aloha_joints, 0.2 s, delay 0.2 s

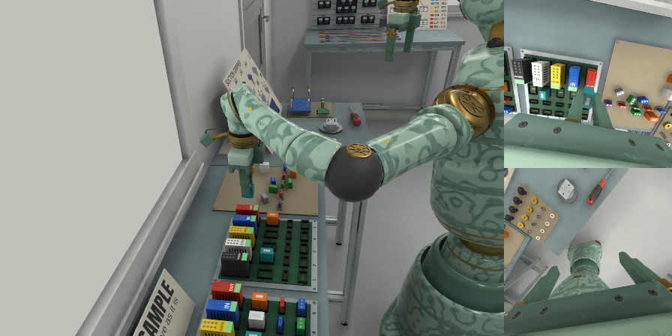R joints 142 35 -92 111 -93 120 -143, 393 -122 304, 0 0 -100, 0 -100 0, 110. L joints 136 87 -116 99 132 -118 83, 428 523 124, 2 0 -100, 53 -85 1, 17. Torso joints 236. Base. Camera -103 999 621, 62 -58 -53, -71 -70 -6
[2.371, 1.527, -2.032, 1.733, 2.303, -2.051, 1.452, 0.15, 2.477, 0.604, -1.614, 1.931, -1.625, 2.089, -2.497, 1.00, 0.236, 0.000, 0.000, 0.000]

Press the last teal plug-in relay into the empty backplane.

[2.439, 1.838, -2.067, 1.912, 2.230, -2.181, 1.480, 0.00, 2.477, 0.604, -1.615, 1.930, -1.627, 2.089, -2.498, 1.00, 0.235, 0.000, 0.000, 0.000]
